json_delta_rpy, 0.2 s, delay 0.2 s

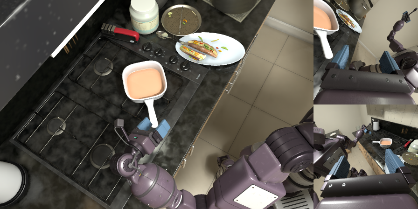R 503 -108 519, -34 93 -15, 94 34 -1, 94. L 260 590 256, 65 -74 -17, -48 -58 66, 82. Camera -48 628 1130, 40 -6 -92, -23 -97 -3

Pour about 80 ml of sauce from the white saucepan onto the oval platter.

{"right": {"position": {"x": 0.0, "y": 0.1, "z": 0.0}}, "left": {"position": {"x": 25.3, "y": 14.3, "z": -33.4}, "rotation": {"roll": -2.1, "pitch": 2.1, "yaw": -6.4}, "grip": 0.79}}
